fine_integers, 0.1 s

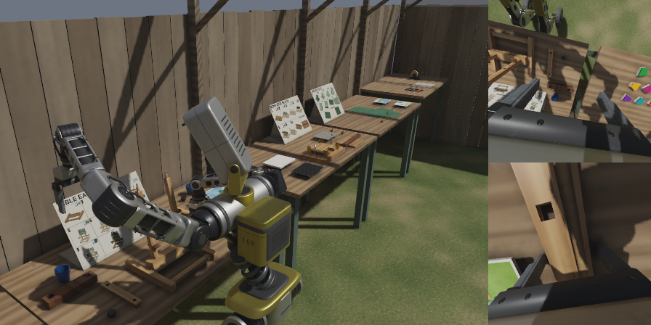R 529 -307 14, 0 -4 -100, -11 99 -4, 94. L 325 397 477, 0 0 -100, 0 100 0, 110. Base. Camera -712 946 1036, 56 -73 -38, -79 -61 0
52865,-30695,1435,1663,-31340,646,9398,32517,39741,47710,10,31412,0,11000,0,0,0

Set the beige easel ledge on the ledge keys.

52857,-30699,1340,1663,-31340,646,5398,32534,39737,47706,11,31415,-1,11000,1,2,2
